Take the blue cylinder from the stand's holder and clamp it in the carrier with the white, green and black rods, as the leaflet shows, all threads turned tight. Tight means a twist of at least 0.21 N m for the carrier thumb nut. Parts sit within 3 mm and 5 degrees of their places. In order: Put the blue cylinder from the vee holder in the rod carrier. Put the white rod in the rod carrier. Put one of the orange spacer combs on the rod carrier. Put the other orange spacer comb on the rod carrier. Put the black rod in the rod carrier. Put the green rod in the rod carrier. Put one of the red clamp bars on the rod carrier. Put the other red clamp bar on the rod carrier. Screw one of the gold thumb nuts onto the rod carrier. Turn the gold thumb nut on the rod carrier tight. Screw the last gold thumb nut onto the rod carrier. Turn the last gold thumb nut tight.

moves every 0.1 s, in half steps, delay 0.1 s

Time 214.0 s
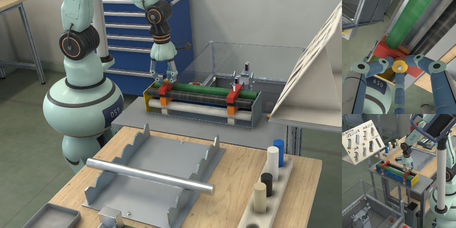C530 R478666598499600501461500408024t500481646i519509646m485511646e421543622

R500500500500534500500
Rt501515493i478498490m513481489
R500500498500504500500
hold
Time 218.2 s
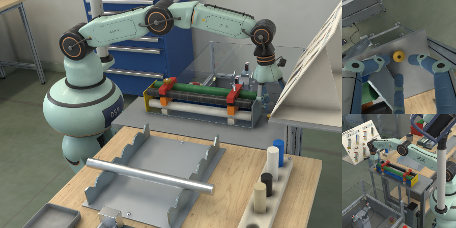C530 R567683565509599493523491403038t500473646i523513646m477513646e481608600

R502504500t500498500i501501500m498501500
R502514498
R502528498500498500500t500498500i502501500m498501500
R503534497
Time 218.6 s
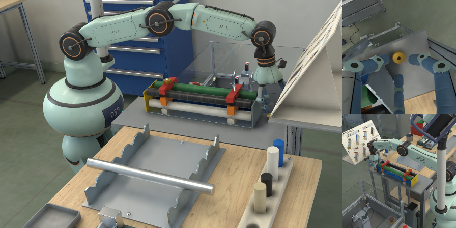C530 R567685564509599493523491403041t500472646i524514646m475514646e481609600

R503536497t500499500
R502536498500500502500
R502530500
R500518500500500502500
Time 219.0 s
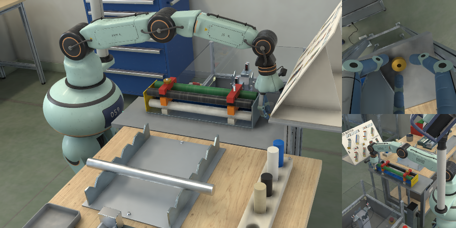C530 R567693564508599493524492403043t500471647i525515646m475514646e482615599

R500506500
hold
Rt500506500i495497500m505498500
Rt500512500i490494500m510495500
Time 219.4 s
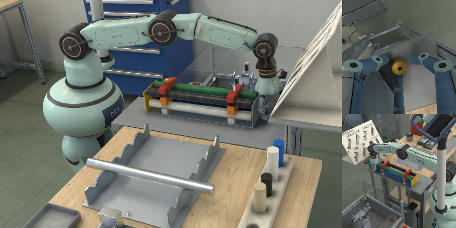C530 R567694564507600493524492403043t500471647i525515646m475514646e483617599

Rt500512500m510495500
Rt500503500i498499500m502499500
Rt500502498i495498497m505497497
Rt500505496i491495495m509495495
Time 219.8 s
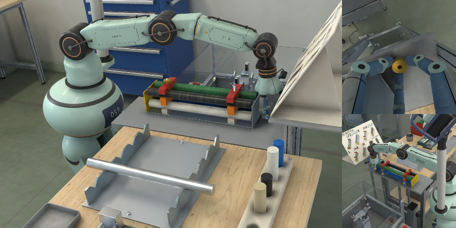C530 R567694564507600493524492403028t500480647i519511647m481511647e483617599

Rt500508496i489494495m511494495
Rt500507497i491495496m510495496
hold
hold
R501484504498500500500
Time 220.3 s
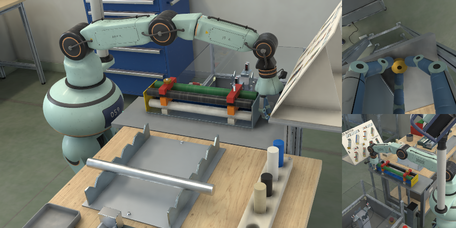C530 R567694564507600493524492403025t500481645i518510646m482510646e483617599

R499468506498500498500
R497458507
R495458505500500498500
R497460503
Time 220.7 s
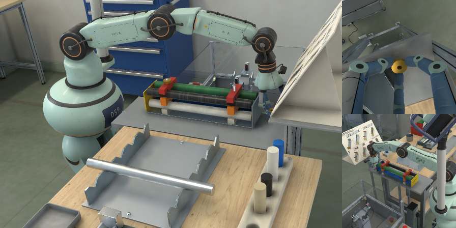C530 R567689565508599492524490403025t500481645i518510646m482510646e482612600

R497458503
R495460503
R494460501
R496458501
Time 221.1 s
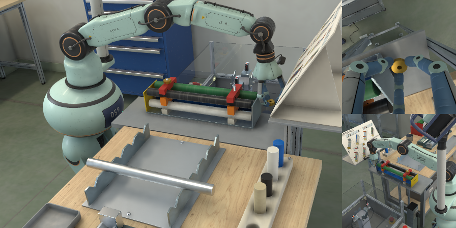C530 R566680565509599492524490403025t500481645i518510646m482510646e480605601

R496458501
R496460501
R498460500
R498458500
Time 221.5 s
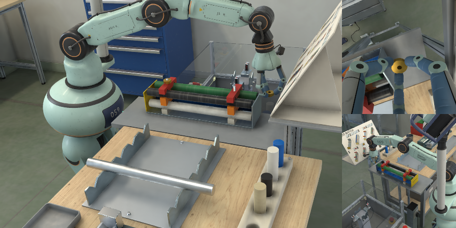C530 R566672566509599492524490403025t500481645i518510646m482510646e479601601

R498460500500500498500
R498460500498492498500
R494464501498482500500
R490472502497466503500
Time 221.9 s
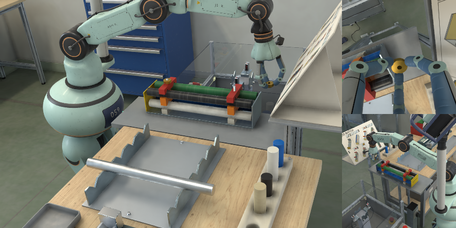C530 R565663566510599492526489404025t500481645i518510646m482510646e478597602

R486482501495450507500
R484486501496436509500
R482490502496428509500
R480492502496424509500
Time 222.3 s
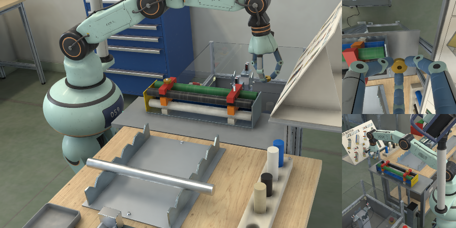C530 R562658566508599492564489424025t500481645i518510646m482510646e475592602

R480494502496424511500
R480496502496424511500
R480496502498422511500
R480496502498422509500
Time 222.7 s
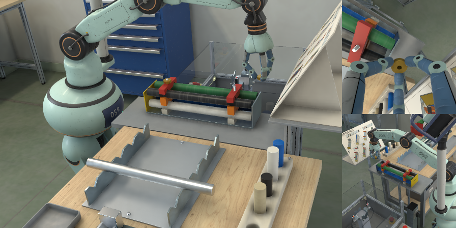C530 R558657566506600493593492464025t500481645i518510646m482510646e474589602

R480498502498422509500
R480498502500424508500
R480500502500424510500
R482500504500424510500
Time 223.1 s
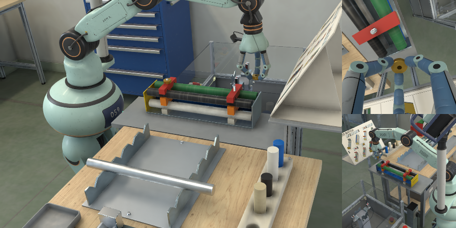C530 R554656567503600495598498522025t500481645i518510646m482510646e471585602

R482498504502422508500
R480500502502422508500
R480500502502424508500
R480500502504424507500
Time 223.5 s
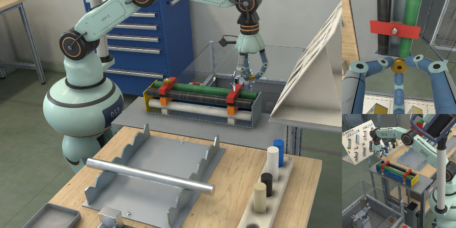C530 R550656567499600496570503571025t500481645i518510646m482510646e470583602

R480500502506422507500
R480502502506422507500
R480502502506424507500
R480500502505424505500
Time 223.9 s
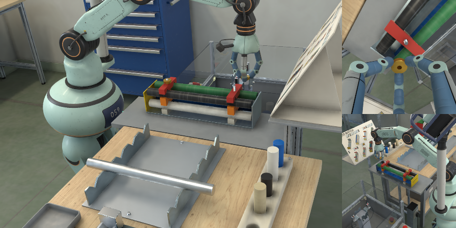C530 R545656568496600499519502598025t500481645i518510646m482510646e468581602

R480502502505422505500
R480502502507422505500
R480504502508424507500
R482504502507428505500
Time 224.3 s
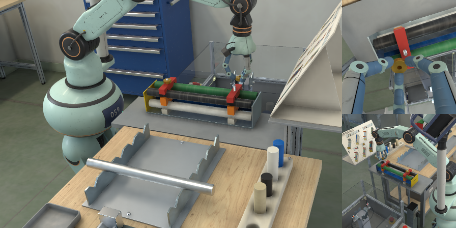C530 R541657568492600500463497593025t500481645i518510646m482510646e467578602

R484506503509436504500
R488508502507452503500
R494510501504470501500
R498506500502484502500
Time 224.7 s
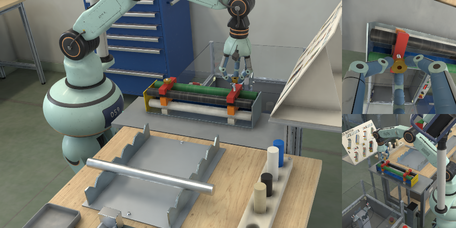C530 R537658569489599501425491566025t500481645i518510646m482510646e466577602

Rt500506498i491495496m510495495
R500500500
hold
hold
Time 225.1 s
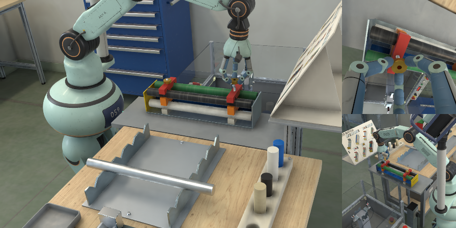C530 R537659569488599501421490560025t500480646i518510646m482510646e466578602

R498504500500500498500
R498510500
R498510500
R500512500
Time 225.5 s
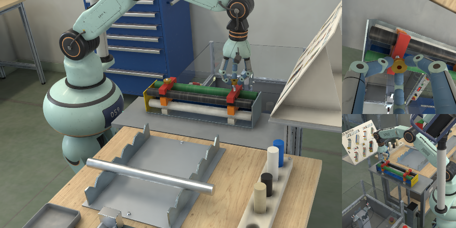C530 R537660569489599501421491560025t500480646i518509646m482510646e466577602

R500512500
R500510500
R500510500
R500512500
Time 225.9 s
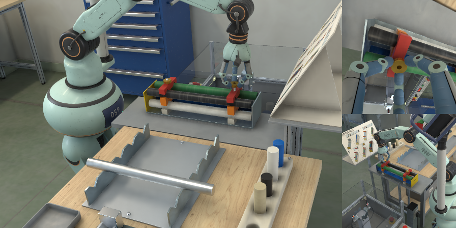C530 R537663569489599501421491560025t500480646i518509646m482510645e466578602

R500512500
R500510500
hold
hold
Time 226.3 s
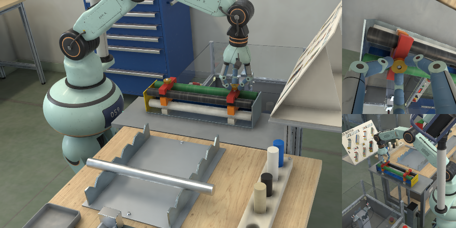C530 R537665569489599501421491560025t500480646i518509646m482510645e467579602

hold
Rt500504498i494497497m506496497
Rt500501500i499499500m502499500
Rt500498500i501501500m499501500
Rt500496500i503502500m497502500
Rt500495500i504503500m496503500
Rm497502500
Rt500497500
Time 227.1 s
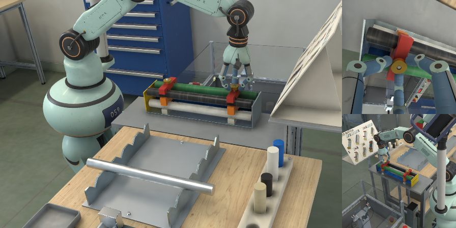C530 R537665569489599501421491560032t500476646i521511646m479512646e467579602

Rt500498500i502501500m499501500
Rt500498500m499501500
Ri501501501
Rm499501501
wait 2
R498500500499500488500
R496498501497500478500t500505501i495497500m505497500
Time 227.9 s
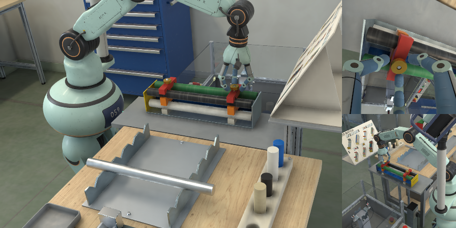C530 R537665569490600501421492560040t500472646i524514647m476514647e465577602

R496496501499500484500t500510501
Rt500505500i495497499
Rt500505500i495497500m505497500
R500500500t500504499i497498499m503498499
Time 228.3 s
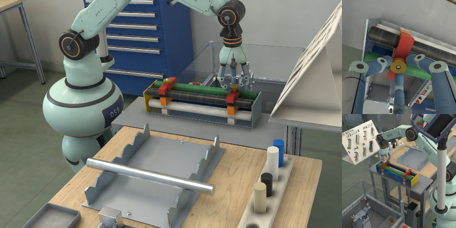C530 R537665569500600501420499560029t500478647i520511647m480512647e462573603

Rt500508497i492495496m508495496
Rt500512494i486492492m514492492
Rt500511495i489494494m511494494
hold
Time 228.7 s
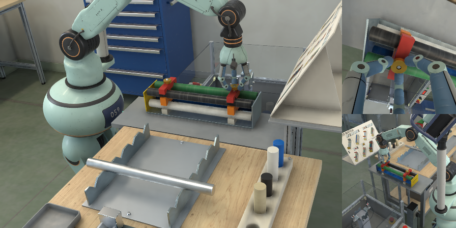C530 R537665569500600501420499560024t500480647i517510646m482510646e462573603

Ri488494494m511493494
Rt500511495
Rm512493494
hold
R500498500500508500500
R500498502500546500500
R500498502500588500500
R500498500500608500500i487493494m512492494
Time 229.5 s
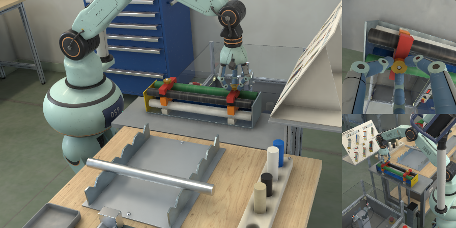C530 R537665569500600501430499571024t500481646i518510646m483511646e462573603

R500500500500612500500t500513494i485492492m514491492
R500500502500612500500t500514493i483491491m516489491
R500498502500612500500t500515493i482490490
R500498500500612500500
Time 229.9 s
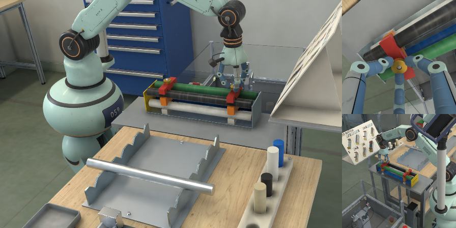C530 R537665569500600500503500600024t500481646i518509646m483511646e462573603

R500498500500612500500
R500498500500612500500
R500498500500612500500
R500500500500612500500
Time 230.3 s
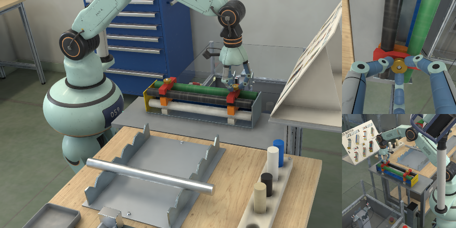C530 R537665569500600500576500564024t500481646i518509646m483511646e462573603

R500500500502612500500
R500498500502612500500
R500498500500612500500
R500498500500612500500
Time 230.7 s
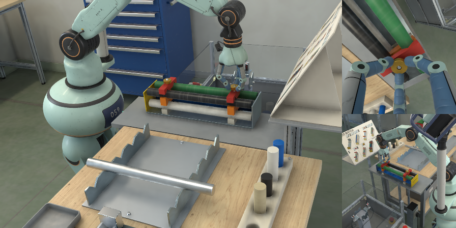C530 R537665569500600501599500486024t500481646i518509646m483511646e462573603

R500498500500610500500
R500500500500612500500
R500500500500612500500
R500498500500612500500
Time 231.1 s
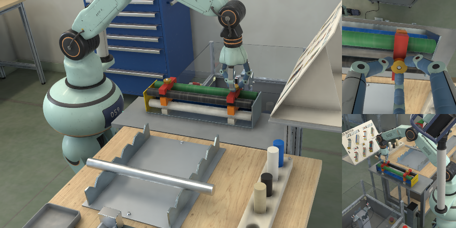C530 R537665569500600500556501417024t500481646i517509646m483511646e462573603

R500498500500612500500
R500498500500612500500
R500498500500614500500
R500500500500612500500
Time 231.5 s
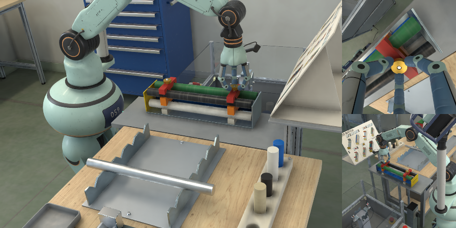C530 R537665569500600500476500403024t500481646i517509646m483511646e462573603

R500500500500610500500
R500498500500612500500
R500498500500614500500t500511495i486493493m512491494
R498498500500610500500t500504498i495498498m504497498
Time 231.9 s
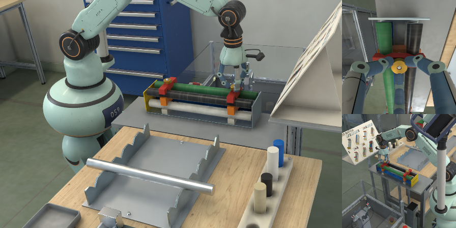C530 R537665569500600501412500453024t500481646i517509646m483511646e462573603

R498500500500602500500t500499500i501500500m499500500
R500500500500564500500t500497500i503502500m497502500
R500500500500526500500t500496500i504503500m496503500
Rt500493500i506504500m494503500
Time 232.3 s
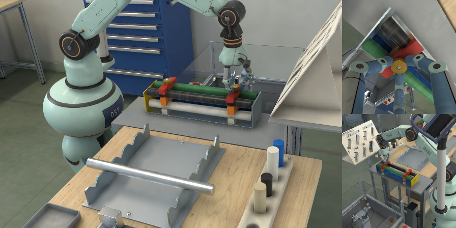C530 R537665569500600501402500520028t500478647i520510646m481512646e462573603

Ri504503500m496502500
Rt500497500
R500500500500474500500
R500498500500430500500
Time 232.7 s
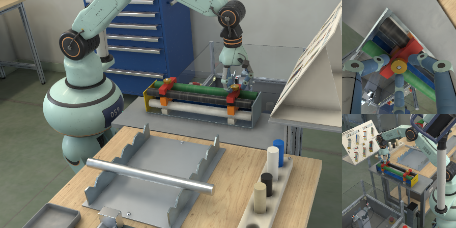C530 R537665569500600501402500522040t500472647i524514646m477514646e462573603

R500498500500400500500
R500498500500390500500
R500500500498386500500
R500500500498388500500
